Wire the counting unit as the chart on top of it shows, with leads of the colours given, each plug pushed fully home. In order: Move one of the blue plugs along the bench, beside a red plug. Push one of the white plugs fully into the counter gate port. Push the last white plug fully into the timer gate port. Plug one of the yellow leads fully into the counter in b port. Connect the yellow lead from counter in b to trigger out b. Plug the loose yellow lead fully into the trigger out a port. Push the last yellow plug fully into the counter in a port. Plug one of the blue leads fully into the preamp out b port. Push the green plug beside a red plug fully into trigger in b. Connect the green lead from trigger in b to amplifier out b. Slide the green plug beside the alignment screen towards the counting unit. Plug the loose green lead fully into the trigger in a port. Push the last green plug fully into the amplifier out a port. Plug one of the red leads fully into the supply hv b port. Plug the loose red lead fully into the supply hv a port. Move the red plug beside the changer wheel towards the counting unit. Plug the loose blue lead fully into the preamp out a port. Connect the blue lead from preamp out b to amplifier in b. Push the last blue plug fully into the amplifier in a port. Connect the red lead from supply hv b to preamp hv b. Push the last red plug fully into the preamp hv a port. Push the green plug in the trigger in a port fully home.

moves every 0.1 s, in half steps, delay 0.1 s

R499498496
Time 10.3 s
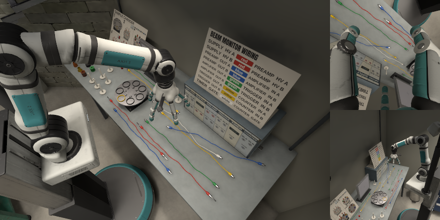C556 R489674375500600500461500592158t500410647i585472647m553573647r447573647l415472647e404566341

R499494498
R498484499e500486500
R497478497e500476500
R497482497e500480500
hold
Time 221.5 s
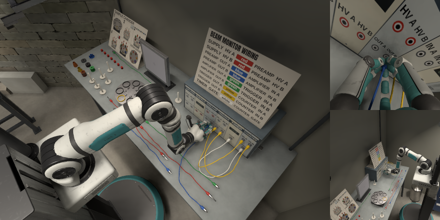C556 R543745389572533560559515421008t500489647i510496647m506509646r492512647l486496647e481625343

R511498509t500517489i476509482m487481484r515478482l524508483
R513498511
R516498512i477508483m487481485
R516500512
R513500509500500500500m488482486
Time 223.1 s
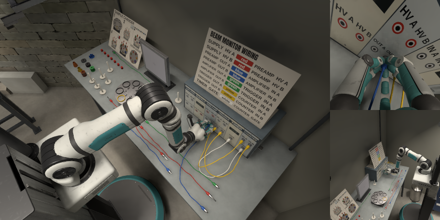C556 R544745390572534560559515421013t500486646i511496647m507511646r491513647l484495647e481624344

R483486484493500506500t500496501i507498500m503504501r497503500l496499500
R480476481491500511500t500493501i508497501m504506501r496505500l494498500
R480464483486500516500t500490501i510497501m506508501r495507500l491497501
R481454485479500523500t500489500i510497500m507509500r494508500l490496500
R481442485476500526500l493498500
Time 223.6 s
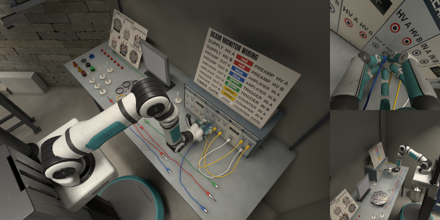C556 R540741386569544557558514420027t500478647i520493646m512517646r487518647l478493646e478614342

R479438479479502527500t500504500i497501500m499498500r502497500l503501500
R478450467486514523500t500510500i492503500m495493500r505493500l509503500
R478468452494528516500t500512500i489503500m494491500r507490500l511503500
R479486440499534511500t500508500i490503500m493491500r507490500l511503500
R480498431499534511500t500505500i495501500m497496500r504495500l505502500
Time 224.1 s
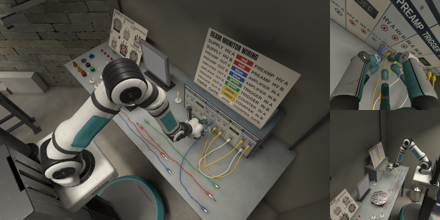C556 R534729378562565543546514412025t500481647i519494647m512517647r488517647l479493647e465591337

R487506425499534511500t500504500i496502500m497496500r503496500l505502500
R492510421499534511500t500504498i495502497m497496497r503495497l505502497
R494512421499534513500t500509495i487504493m492489493r508488492l513504493
R493514419499534513500t500501500i499500500m500499500r501499500l501500500
R496520420499534511500l500500502
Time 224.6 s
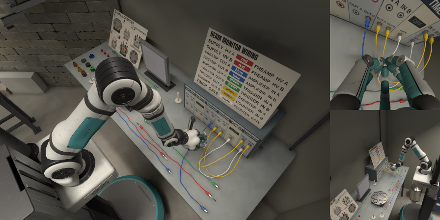C556 R530731355565573520511517402005t500489645i510497645m506509645r494508645l489496645e463587331

R496524422499534511500r499503502l499500502
R497528424499536511500
R498530426498536509500
R499532430500534508500
R498532434503534510500
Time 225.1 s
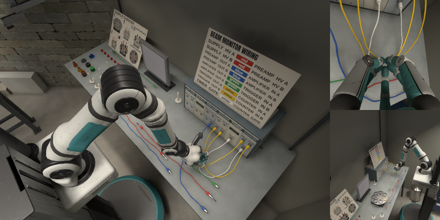C556 R530738335561579501481516403010t500487647i512496646m508510647r493511647l487496647e467590328

R498534442503534510500
R496536451502534508500
R497534468502530508500
R497528482504524505500
R496514493503514503500
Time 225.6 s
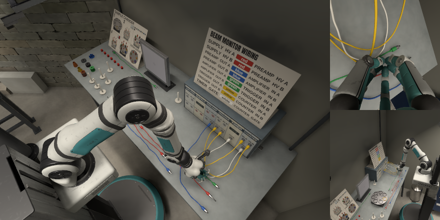C556 R529748321552584486451516414010t500487647i512496646m508510647r493511647l487496647e473597325

R497502497
hold
hold
R518508491
R539516485498500499500
